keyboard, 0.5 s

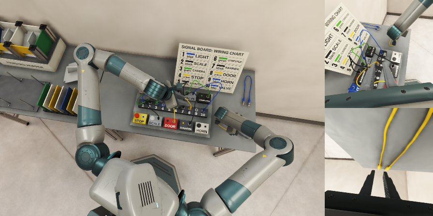R 529 1111 238, 76 57 -32, 39 0 92, 28. L 110 888 374, 56 82 15, 25 0 -97, 25. Base. Camera 1157, 0 94 35, 100 0 0

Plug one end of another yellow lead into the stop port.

R> d9 f24 s5 q1 x3
